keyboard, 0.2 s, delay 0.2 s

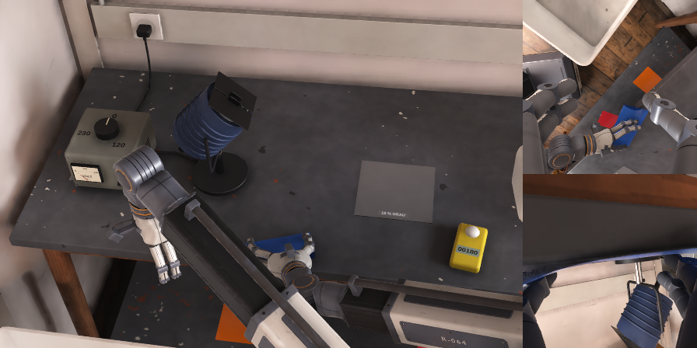R -45 1436 1143, -24 41 88, -97 -8 -23, 112, tips 0 -67 145, 12 65 146, -12 60 147. L -261 1210 935, 0 100 0, -44 0 90, 70, tips 0 45 145, 12 -43 147, -12 -43 147. Camera 1453, -4 73 69, 100 6 0

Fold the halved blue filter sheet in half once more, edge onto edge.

R> r9 w1 x44 thumb 0 18 0 index 0 -14 1 middle 0 -13 1
